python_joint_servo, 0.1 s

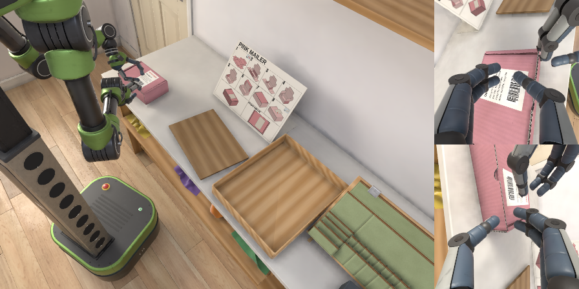R joints -41 -16 102 -1 -62 40, 441 11 91, 85 18 -50, 53 -18 83, 21, tips 0 -20 146, 12 19 146, -12 19 146. L joints -1 9 79 36 -110 -24, 515 49 116, 26 -75 -61, -89 6 -45, 20, tips 0 19 145, 12 -18 147, -12 -18 147. Torso joints 731. Base. Camera -268 -845 1089, 52 29 -80, 53 -85 4
right.servo_j([-0.710, -0.274, 1.777, -0.014, -1.089, 0.695])
right.gripper.move(0.021)
right.move_thumb(0.000, -0.020, 0.146)
right.move_index(0.012, 0.019, 0.146)
right.move_middle(-0.012, 0.019, 0.146)
left.servo_j([-0.018, 0.164, 1.382, 0.621, -1.926, -0.419])
left.gripper.move(0.020)
left.move_thumb(0.000, 0.019, 0.145)
left.move_index(0.012, -0.018, 0.147)
left.move_middle(-0.012, -0.018, 0.147)
torso.move(0.731)
base.move(0.000, 0.000, 0.000)

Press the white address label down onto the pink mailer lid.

right.servo_j([-0.701, -0.280, 1.798, -0.018, -1.118, 0.684])
right.gripper.move(0.030)
right.move_thumb(0.000, -0.028, 0.146)
right.move_index(0.012, 0.026, 0.146)
right.move_middle(-0.012, 0.026, 0.146)
left.servo_j([-0.004, 0.146, 1.435, 0.575, -1.935, -0.423])
left.gripper.move(0.029)
left.move_thumb(0.000, 0.027, 0.145)
left.move_index(0.012, -0.026, 0.147)
left.move_middle(-0.012, -0.026, 0.147)
